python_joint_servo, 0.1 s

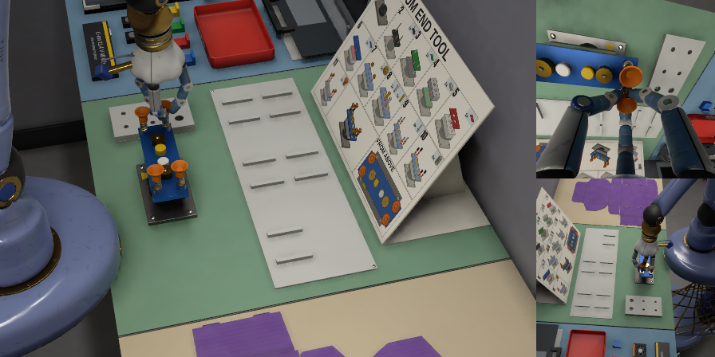R joints -32 7 2 125 3 43 -34, 355 207 125, 4 7 -100, 42 90 8, 10, tips 0 -12 146, 12 7 146, -12 7 146. Torso joints 539. Base. Camera 162 -987 1092, 22 69 -69, 95 -31 0
arm.servo_j([-0.551, 0.128, 0.034, 2.190, 0.051, 0.749, -0.591])
arm.gripper.move(0.010)
arm.move_thumb(0.000, -0.012, 0.146)
arm.move_index(0.012, 0.007, 0.146)
arm.move_middle(-0.012, 0.007, 0.146)
torso.move(0.539)
base.move(0.000, 0.000, 0.000)

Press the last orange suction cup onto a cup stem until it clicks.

arm.servo_j([-0.551, 0.132, 0.035, 2.192, 0.051, 0.742, -0.590])
arm.gripper.move(0.000)
arm.move_thumb(0.000, -0.003, 0.142)
arm.move_index(0.002, 0.001, 0.140)
arm.move_middle(0.000, 0.000, 0.140)
